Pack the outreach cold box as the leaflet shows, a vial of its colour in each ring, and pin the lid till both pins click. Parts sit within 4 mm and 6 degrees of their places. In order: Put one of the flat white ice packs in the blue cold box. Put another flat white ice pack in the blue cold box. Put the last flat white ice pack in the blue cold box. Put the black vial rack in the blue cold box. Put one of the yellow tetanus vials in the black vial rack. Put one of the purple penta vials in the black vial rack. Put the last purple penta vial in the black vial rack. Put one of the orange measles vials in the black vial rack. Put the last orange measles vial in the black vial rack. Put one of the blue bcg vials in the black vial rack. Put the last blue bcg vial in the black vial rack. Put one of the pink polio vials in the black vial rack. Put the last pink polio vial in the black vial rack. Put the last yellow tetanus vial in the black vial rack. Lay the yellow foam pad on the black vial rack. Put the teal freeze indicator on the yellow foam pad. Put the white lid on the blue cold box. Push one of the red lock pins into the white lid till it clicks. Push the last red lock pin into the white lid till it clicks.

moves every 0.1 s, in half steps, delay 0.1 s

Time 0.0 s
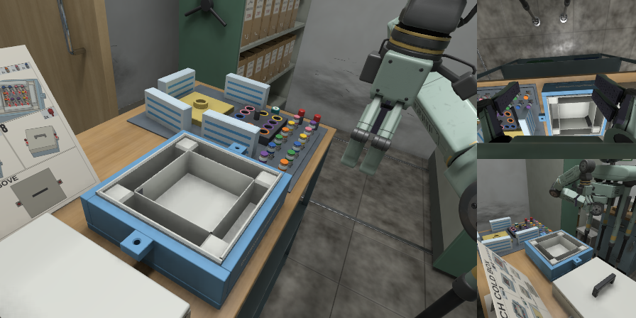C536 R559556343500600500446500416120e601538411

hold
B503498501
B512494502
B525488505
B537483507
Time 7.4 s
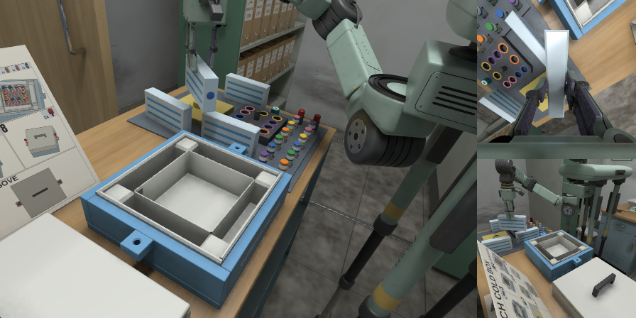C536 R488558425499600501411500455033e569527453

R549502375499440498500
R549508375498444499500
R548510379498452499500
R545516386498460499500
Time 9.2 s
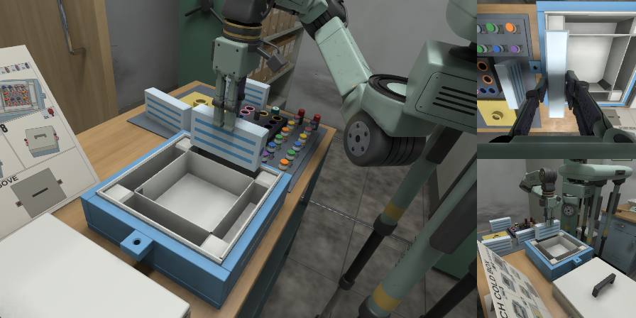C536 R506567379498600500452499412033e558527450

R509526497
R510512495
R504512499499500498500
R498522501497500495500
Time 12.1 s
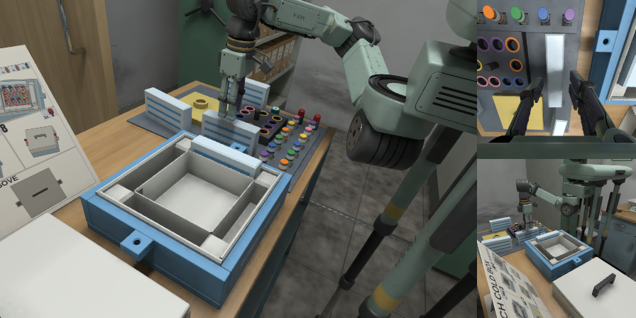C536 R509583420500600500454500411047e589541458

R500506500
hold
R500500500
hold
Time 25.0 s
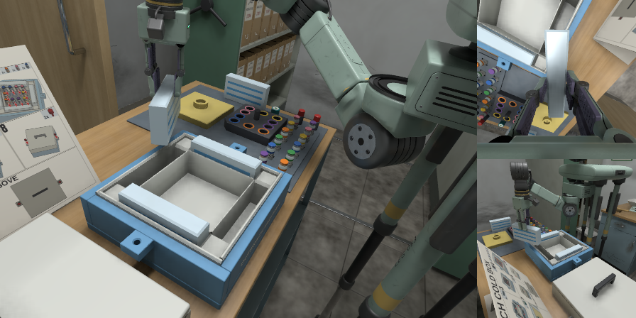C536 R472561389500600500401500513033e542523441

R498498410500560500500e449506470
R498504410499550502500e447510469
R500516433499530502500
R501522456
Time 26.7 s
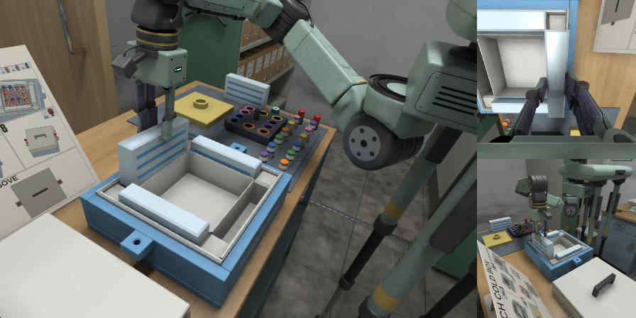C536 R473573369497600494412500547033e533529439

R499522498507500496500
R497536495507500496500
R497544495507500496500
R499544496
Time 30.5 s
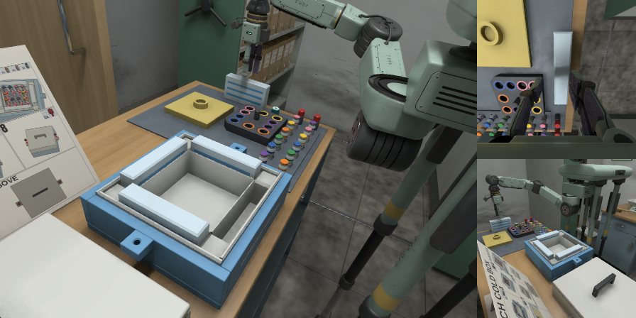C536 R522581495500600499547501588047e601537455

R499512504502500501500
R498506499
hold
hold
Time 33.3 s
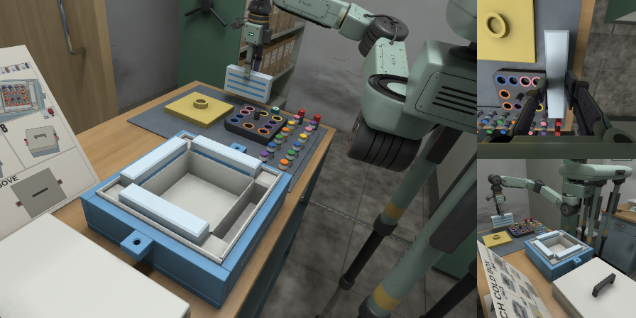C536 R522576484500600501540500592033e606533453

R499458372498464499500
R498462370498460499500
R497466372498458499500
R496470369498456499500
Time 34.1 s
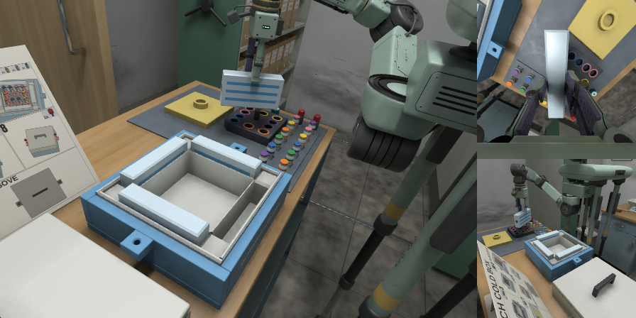C536 R520563432500600501484499599033e605526449

R497478365498452499500
R497480367498452499500
R495482365498452499500e410480500
R494486362498454499500e383490500
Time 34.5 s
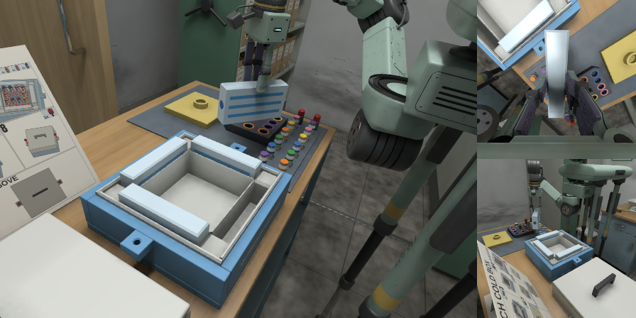C536 R519558404500600501451499587033e594521449

R495490367498456499500e363502496
R497492365498458499500e358496479
R497494367498462501500e353496461
R495500367498464501500e345504446
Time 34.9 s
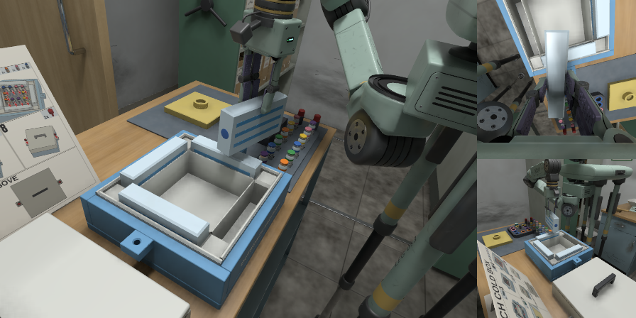C536 R518556375500600501425500566033e566519447

R496514377498472499500e354512437
R498526391498478499500e374514432
R501536427498488499500e413524455
R502540461e441534476
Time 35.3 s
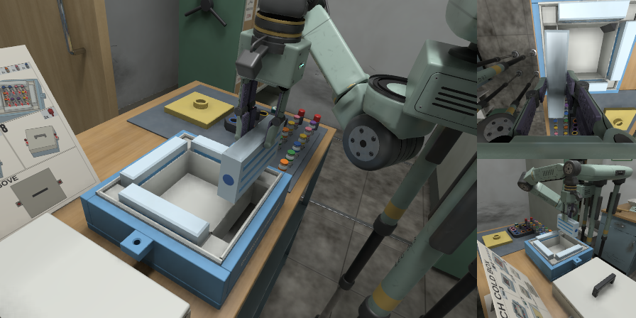C536 R517559349500600501413500549033e536520435

R498530485e469528493
R498516493
hold
hold
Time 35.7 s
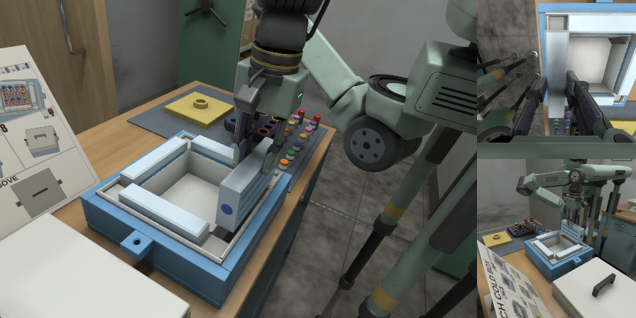C536 R517566344500600500412500547033e528525431

hold
R500500500498500501500
R498506499495500503500
R499522502493500504500
R503534505491500503500
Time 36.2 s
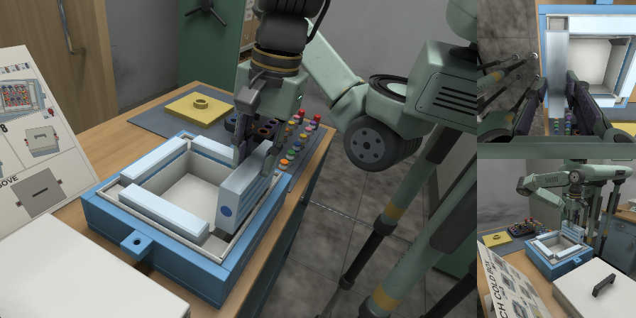C536 R517567344499600498412500547033e528526432

R506528508493500502500
R506514508
R503512503502500499500
R499522498507500498500
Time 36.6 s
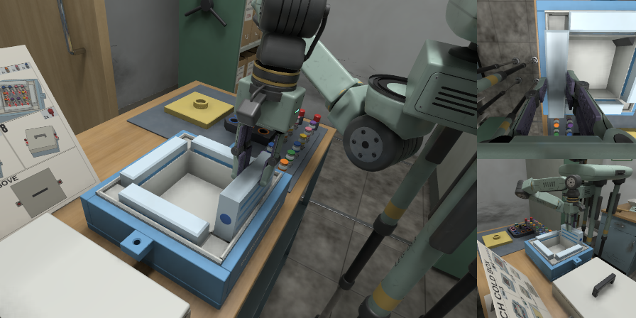C536 R518573345497600494412500547033e530531437

R496536493507500496500
R496544493506500495500
R497542495
R499536498502500501500
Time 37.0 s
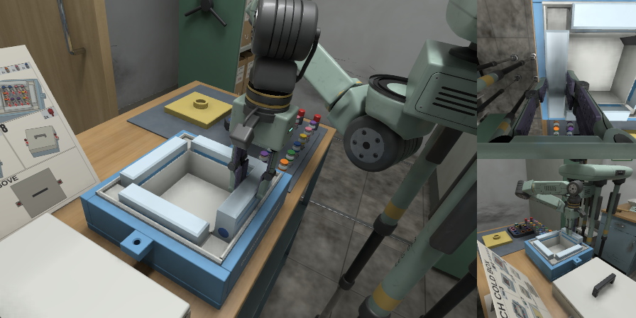C536 R517581344500600499412501547033e526531434

R501522498502500501500
R501510498500500500514
R500502500500500500508
hold
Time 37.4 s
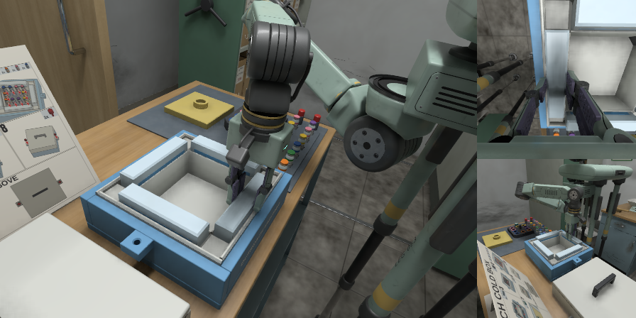C536 R517586344500600500412500547036e525532434

hold
hold
hold
R500480500
R498460499
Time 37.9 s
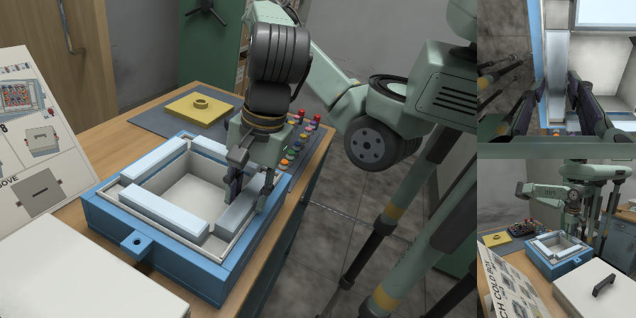C536 R517586344500600500412500547041e525532434

R498452499
R500458500
R500468500
R500476500
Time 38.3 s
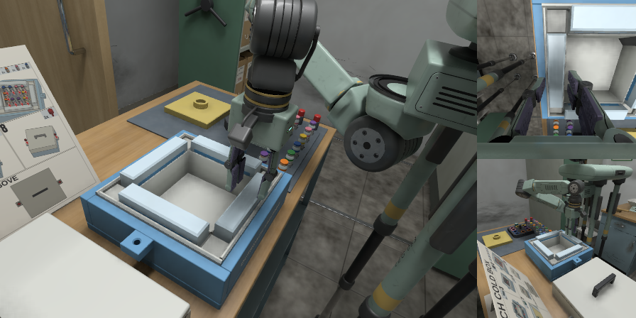C536 R517577344500600500412500547041e526529433

R500486500
hold
hold
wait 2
B499501500
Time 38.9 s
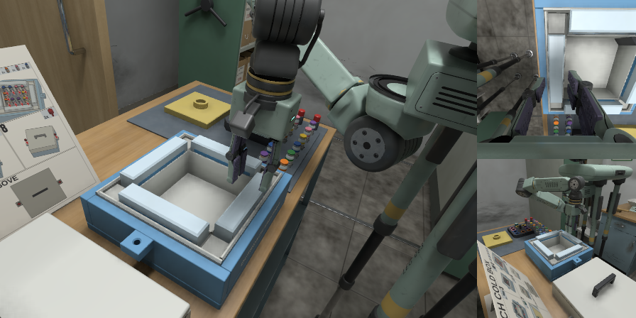C536 R517574344500600500412500547041e527528433

B493504500
B484509500
B473516500
B462523500
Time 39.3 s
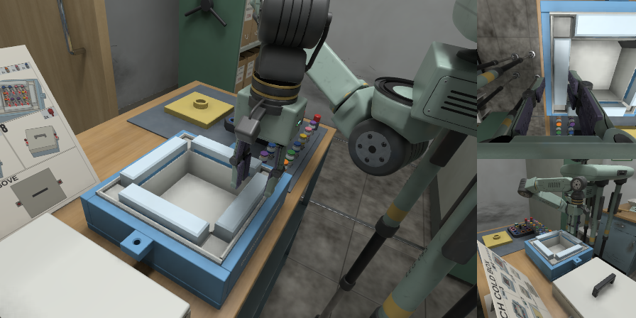C536 R519574340500600500412500547041e529528430

B454528500
B448531501
B447531501
B447531500
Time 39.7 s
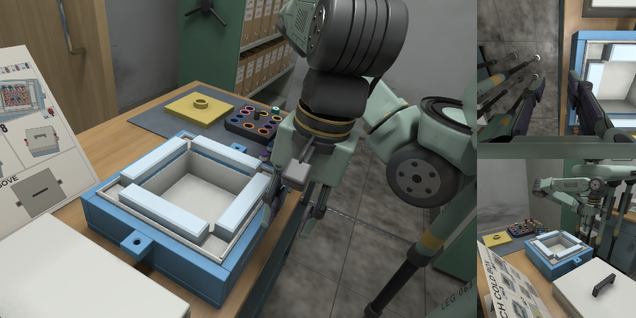C536 R532574319500600500412500547041e540528411

B449531500
B454528500
B462523500
B471516500
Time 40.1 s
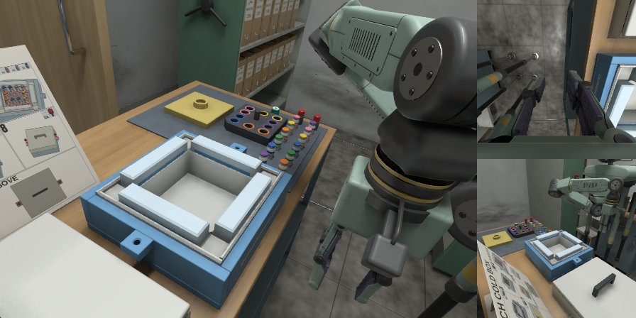C536 R545574296500600500412500547041e555527385

B483510500
hold
hold
hold
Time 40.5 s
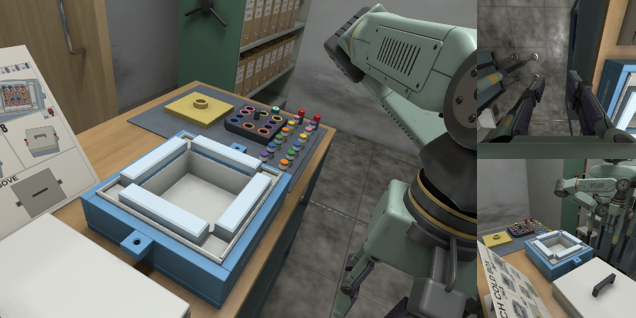C536 R548574292500600500412500547041e558527380

hold
hold
hold
R498492520500500500497
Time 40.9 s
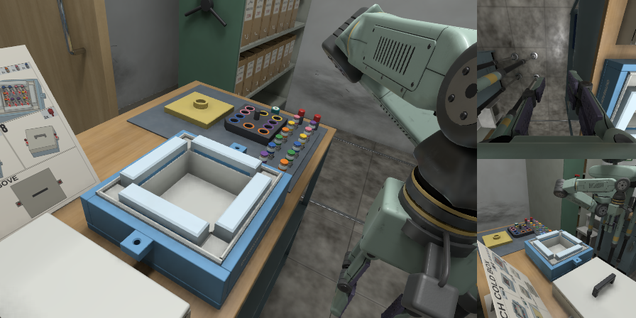C536 R547574292500600500412500547041e558528381

R495484543
R490486581
R488496609
R486506628e609538581
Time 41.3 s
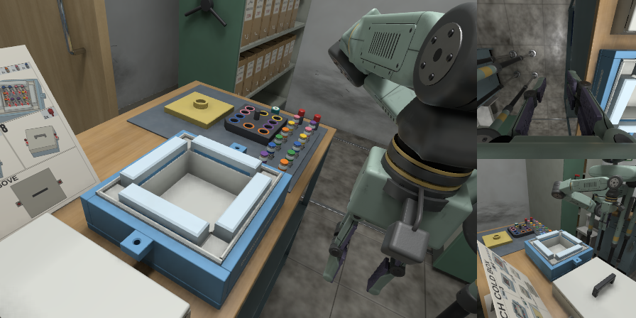C536 R546572304500600499412500547038e563531388

R487512632e635514571
R487512632e641500552
R484514633e638496536
R484512629e617498521
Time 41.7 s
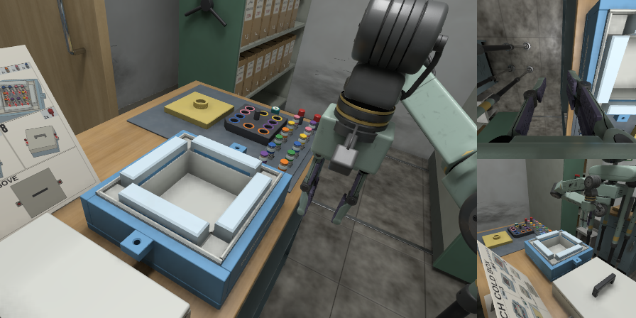C536 R543574332500600499412501547038e590538403

R484510633e608494510
R484510635e596492502
R484510635e578490497
R485512631e554508500
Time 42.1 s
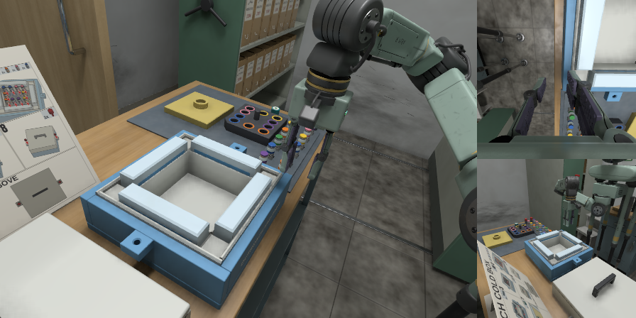C536 R540576361500600499412501547038e614537406

R485514631e543502496
R485514631e533492493
R484512635
R483512637
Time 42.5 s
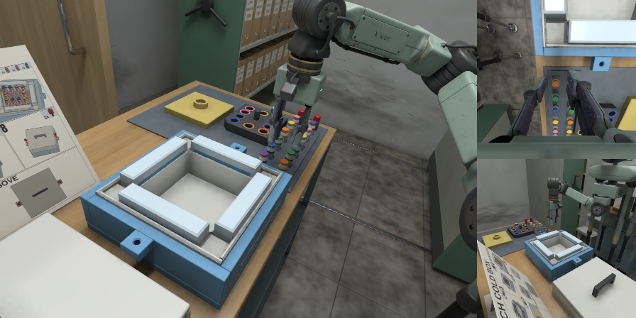C536 R538579389500600499412501547038e624538405

R481514636
R481514636
R483512631
R483512631
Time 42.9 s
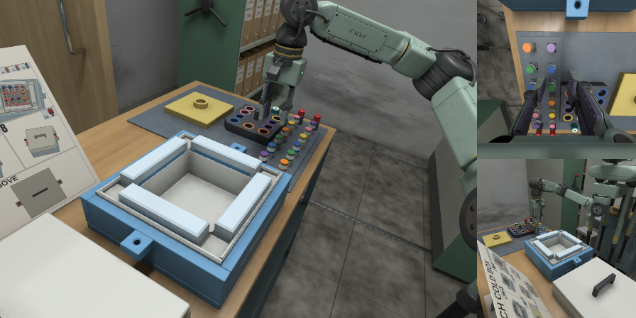C536 R535582418500600498412501547038e622542407

R483514631
R482520620
R484526608504502501500
R487532578
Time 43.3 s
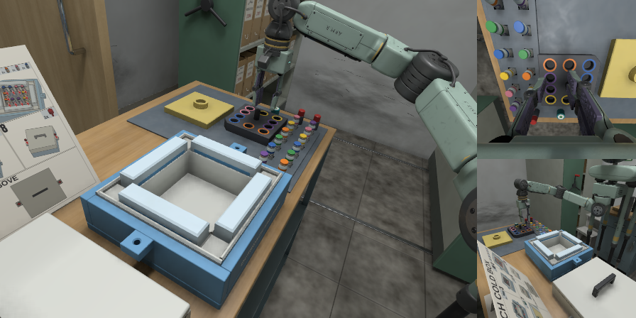C536 R532586447500600498412501548038e610545408

R491534550
R494526521
R498516508
R498506501
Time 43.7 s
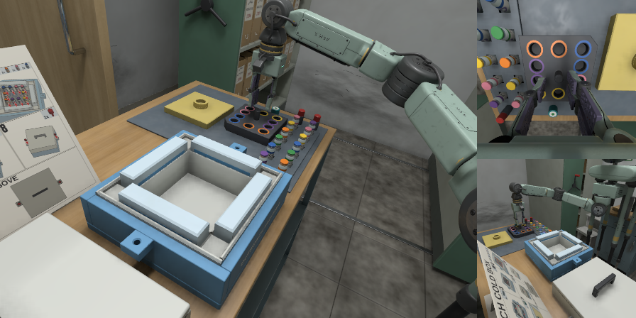C536 R531592454500600499412500548038e607548409

hold
hold
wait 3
R498502501
hold
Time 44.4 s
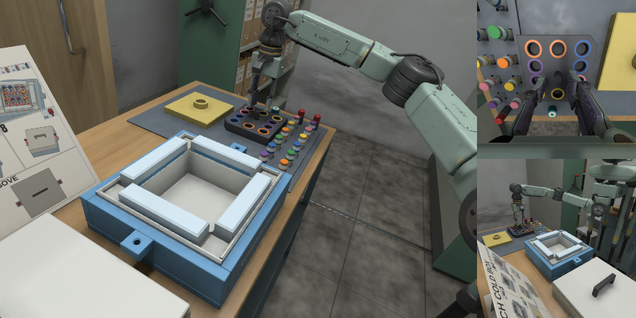C536 R531592454500600500412500548038e607548409

hold
hold
R498506501
R496516501500498500500
R498524501
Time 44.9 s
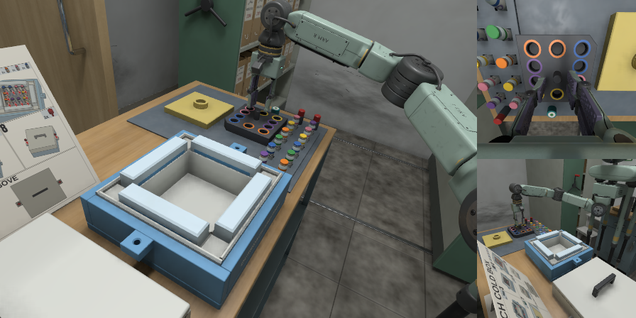C536 R530592454500600500412500548038e606548409

R500526500
R500526500
R500528500500500500473
R500520500
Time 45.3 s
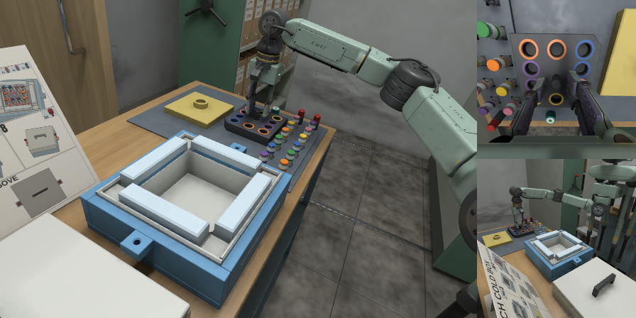C536 R530599454500600500412500547038e607552409

R500508500
hold
hold
hold
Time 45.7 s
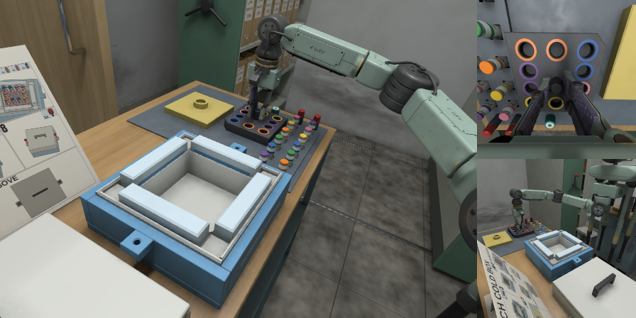C536 R530601454500600500412500547017e607552409

hold
R500500500500500500493
hold
hold
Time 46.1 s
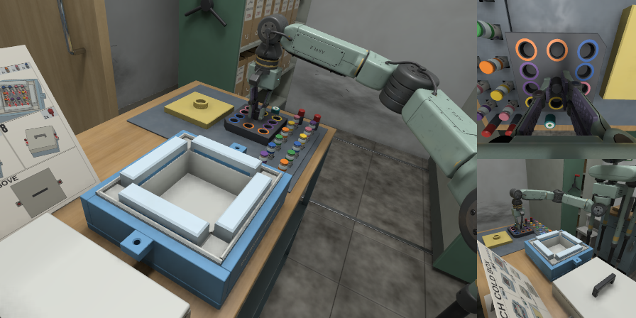C536 R530601454500600500412500547016e607552409

R501476498
R498450493
R488422469
R478410443
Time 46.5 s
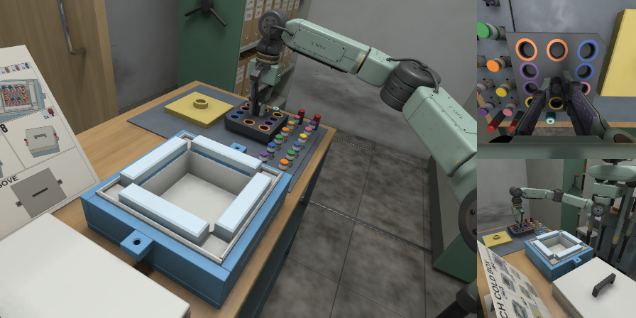C536 R530596453500600500412500547016e607550409

R469418415
R464434393
R460454383
R457464380
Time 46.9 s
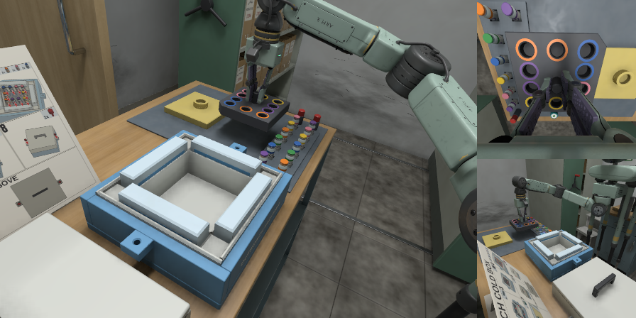C536 R523579437500600500412500547016e606541407

R456468378
R456470376
R456472378
R458476378
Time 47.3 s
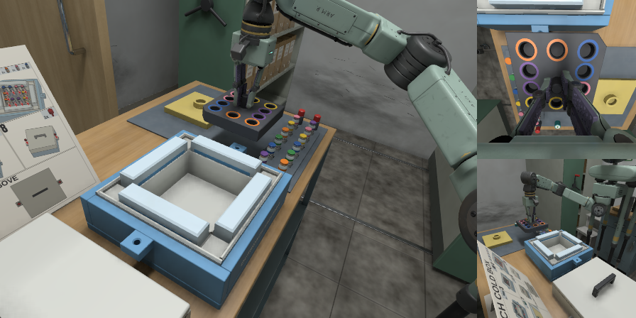C536 R513571408500600501412500547016e598534404

R458480378
R458482378500500500500
R457484380
R457490380
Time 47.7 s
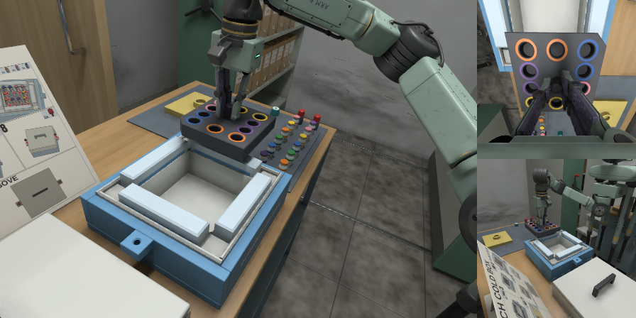C536 R505567385500600501412500547016e590531400

R461502390
R467514404
R477524432
R488530463
